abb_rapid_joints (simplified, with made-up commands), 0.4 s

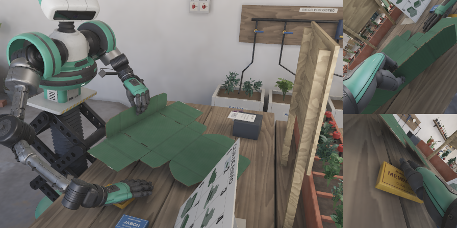R joints 28 47 -12 59 105 -76 -92, 505 -388 742, 13 28 -95, 41 86 31, 30, tips 56 104 74, 27 143 97, 4 154 102, -17 145 98, -40 123 85. L joints 38 16 -53 133 11 -101 40, 383 -39 919, 8 -3 -100, -91 40 -9, 0, tips 16 -41 123, 20 -53 125, 4 -51 124, -13 -49 121, -27 -50 109. Torso joints 231. Base. Camera 906 -1038 1406, -32 86 -41, 94 35 0
T_ROB_R: MoveAbsJ [28.0,47.4,-11.7,58.9,105.2,-76.4,-91.8], v10, fine, tool0;
T_ROB_R: g_MoveTo 29.9;
T_ROB_R: Set_thumb [55.8,103.6,74.3];
T_ROB_R: Set_index [26.6,143.5,96.9];
T_ROB_R: Set_middle [4.2,153.5,101.9];
T_ROB_R: Set_ring [-17.4,144.6,97.6];
T_ROB_R: Set_little [-39.8,123.1,85.4];
T_ROB_L: MoveAbsJ [38.1,16.0,-52.9,132.8,11.0,-101.2,39.8], v10, fine, tool0;
T_ROB_L: g_MoveTo 0.0;
T_ROB_L: Set_thumb [15.6,-40.7,123.3];
T_ROB_L: Set_index [19.8,-53.1,125.0];
T_ROB_L: Set_middle [3.7,-51.2,124.3];
T_ROB_L: Set_ring [-12.8,-49.4,120.9];
T_ROB_L: Set_little [-27.4,-50.2,108.6];
Set_torso [230.8];
Set_base [0.0,0.0,0.0];

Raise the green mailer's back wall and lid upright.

T_ROB_R: MoveAbsJ [28.0,47.2,-11.8,59.1,105.1,-76.2,-91.6], v10, fine, tool0;
T_ROB_R: g_MoveTo 30.3;
T_ROB_R: Set_thumb [55.1,104.4,74.4];
T_ROB_R: Set_index [26.7,143.3,97.0];
T_ROB_R: Set_middle [4.2,153.7,101.8];
T_ROB_R: Set_ring [-17.2,144.1,97.8];
T_ROB_R: Set_little [-39.8,123.1,85.5];
T_ROB_L: MoveAbsJ [40.1,15.0,-50.4,132.4,13.1,-103.3,38.8], v50, fine, tool0;
T_ROB_L: Set_thumb [17.2,-70.7,107.4];
T_ROB_L: Set_index [19.6,-32.2,114.1];
T_ROB_L: Set_middle [4.6,-43.3,120.2];
T_ROB_L: Set_ring [-11.8,-46.8,119.9];
T_ROB_L: Set_little [-27.5,-50.1,108.5];
Set_base [0.0,-0.2,0.0];
